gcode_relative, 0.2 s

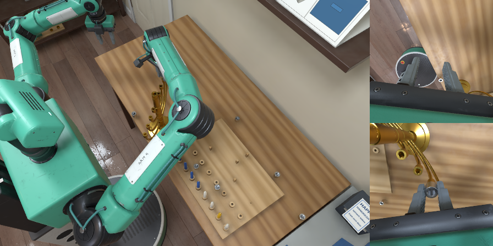R 540 152 264, 0 0 -100, -20 98 0, 22. L 445 451 284, 0 0 -100, 80 -60 0, 44. Base. Camera 226 -487 1146, 26 40 -88, 81 -58 -3

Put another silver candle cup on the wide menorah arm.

T1 G91 G1 X0.2 Y-0.4 Z0.1 A0.0 B0.0 C0.0 S13.1
